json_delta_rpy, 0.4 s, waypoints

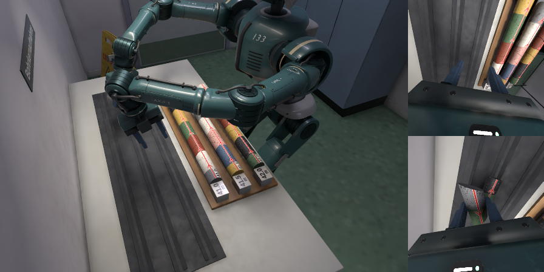R 593 -90 103, 27 0 -96, -82 -52 -23, 41. L 539 199 150, -26 1 -96, -96 0 26, 56. Base. Camera 626 800 732, -27 -66 -70, -92 39 -1

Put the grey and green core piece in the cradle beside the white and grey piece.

{"right": {"position": {"x": -68.2, "y": 16.7, "z": 1.5}, "rotation": {"roll": -10.0, "pitch": 4.3, "yaw": 41.2}, "grip": 0.29}, "left": {"position": {"x": -0.3, "y": -0.1, "z": -0.1}}, "base": {"forward": 0.0, "left": 0.3, "turn_left": 0.0}}
